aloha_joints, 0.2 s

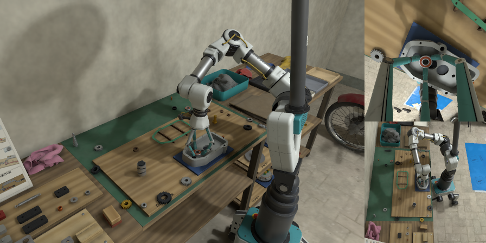R joints 132 4 -107 104 -64 70 15, 389 138 54, 0 0 -100, -24 -97 0, 34, tips 0 -22 199, 21 12 199, -21 12 199. Torso joints 187. Base. Camera -42 1008 872, 42 -71 -56, -85 -53 3
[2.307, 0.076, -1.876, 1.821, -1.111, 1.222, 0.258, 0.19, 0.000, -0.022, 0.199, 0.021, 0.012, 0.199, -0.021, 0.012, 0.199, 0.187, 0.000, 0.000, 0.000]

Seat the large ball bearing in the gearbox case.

[2.307, 0.076, -1.876, 1.821, -1.110, 1.223, 0.258, 0.11, 0.000, -0.013, 0.196, 0.007, 0.004, 0.195, -0.006, 0.003, 0.194, 0.187, 0.000, 0.000, 0.000]
